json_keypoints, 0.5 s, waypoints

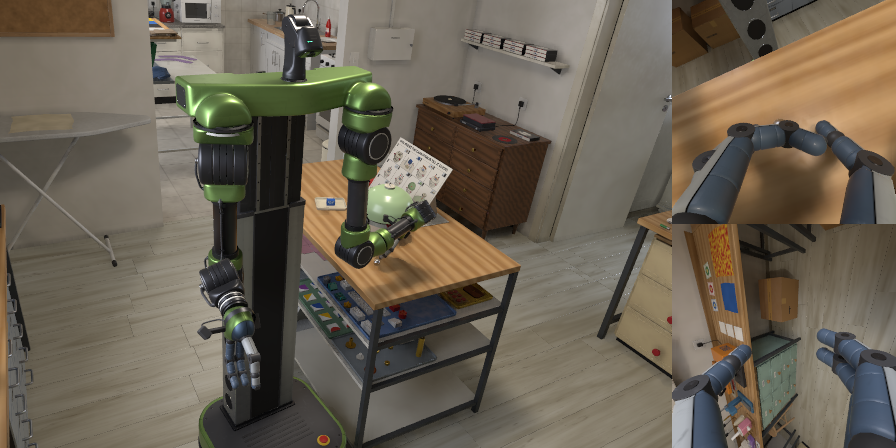R 498 -359 269, 62 -12 -78, -78 0 -62, 72, tips 0 -45 146, 12 44 147, -12 44 147. L -65 476 54, -18 -60 -78, -83 52 -21, 32, tips 0 44 146, 12 21 103, -12 -31 147. Base. Camera 1252 -738 1093, -71 53 -47, 56 82 9
{"right": {"points": [424.3, -344.1, 362.0, 534.3, -358.8, 297.1, 462.0, -359.1, 240.0], "thumb": [0.0, -45.3, 145.5], "index": [11.5, 43.9, 146.8], "middle": [-11.5, 43.8, 146.8]}, "left": {"points": [-43.4, 547.6, 147.8, -86.3, 489.3, 48.6, -43.0, 462.3, 59.4], "thumb": [0.0, 44.4, 145.9], "index": [11.5, 21.3, 102.9], "middle": [-11.5, -31.0, 146.7]}, "base": [0.0, 0.0, 0.000]}

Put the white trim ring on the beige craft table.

{"right": {"points": [424.5, -344.6, 361.8, 534.5, -359.1, 296.9, 462.2, -359.4, 239.8], "thumb": [0.0, -45.6, 145.5], "index": [11.5, 43.9, 147.0], "middle": [-11.5, 43.9, 147.0]}, "left": {"points": [-42.5, 550.0, 184.1, -80.4, 488.4, 86.2, -46.9, 467.6, 94.7], "thumb": [0.0, 33.1, 145.6], "index": [11.5, 21.4, 102.9], "middle": [-11.5, -30.6, 146.9]}, "base": [0.1, 0.1, -0.001]}
